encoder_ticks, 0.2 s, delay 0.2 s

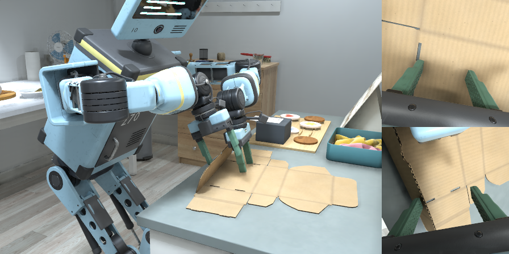R joints 130 41 -94 125 71 -83 -8, 491 -134 85, 43 4 -90, 90 7 43, 81. L joints 125 14 -99 100 -103 82 -87, 511 5 17, 27 2 -96, 8 -100 0, 70. Torso joints 354. Base. Camera 876 -1068 447, -45 85 -27, 89 47 1
3524,2509,973,3472,2860,1108,1953,81,3466,2202,920,3182,871,2977,1056,70,354,0,0,2048

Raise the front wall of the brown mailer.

3521,2507,970,3463,2851,1112,1949,80,3455,2204,912,3180,866,2966,1050,70,353,0,0,2048
